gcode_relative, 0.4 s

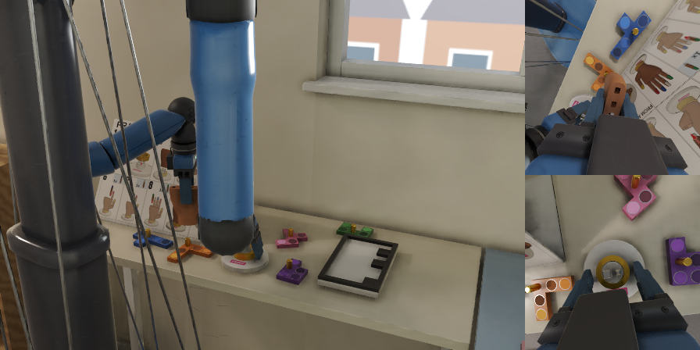R 364 -56 37, 43 8 -90, 17 -99 -1, 74. L 352 112 147, 0 0 -100, 84 54 0, 31. Base. Camera -655 -769 741, 78 50 -37, 54 -84 0

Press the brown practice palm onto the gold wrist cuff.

T1 G91 G1 X0.0 Y-3.0 Z41.2
T2 G91 G1 X0.3 Y-0.9 Z0.1 A0.0 B0.0 C0.0 S0.2
